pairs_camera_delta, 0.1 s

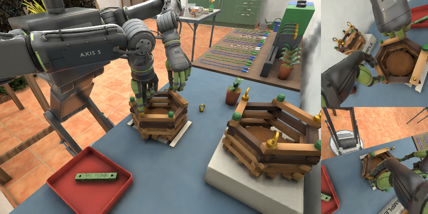R -61 0 538, 2 95 31, 0 -31 95, 4, tips 15 36 125, 24 53 126, 7 57 126, -10 40 66, -21 39 59. L 52 -82 641, 1 78 62, -37 -57 73, 33, tips 15 -23 124, 24 -71 125, 7 -71 125, -10 -40 66, -21 -39 60. Base. Camera 482, -3 -78 -62

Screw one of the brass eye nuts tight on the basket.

R: position x=+1 y=+1 z=-1 rotation rx=+0.6 ry=+18.9 rz=+14.7 grip=-4 thumb thumb_x=+1 thumb_y=+17 thumb_z=-6 index index_x=-1 index_y=-3 index_z=-2 middle middle_x=-1 middle_y=-8 middle_z=-4 ring ring_x=+0 ring_y=+0 ring_z=-3 little little_x=+0 little_y=+0 little_z=-2 | L: position x=+0 y=+6 z=+5 rotation rx=-0.2 ry=+0.0 rz=-0.2 grip=-3 thumb thumb_x=+2 thumb_y=-3 thumb_z=+0 index index_x=+0 index_y=+0 index_z=+0 middle middle_x=+0 middle_y=+0 middle_z=+0 ring ring_x=+0 ring_y=+0 ring_z=-1 little little_x=+1 little_y=+1 little_z=+0 | base forward=+0 left=+0 turn_left=+0.0
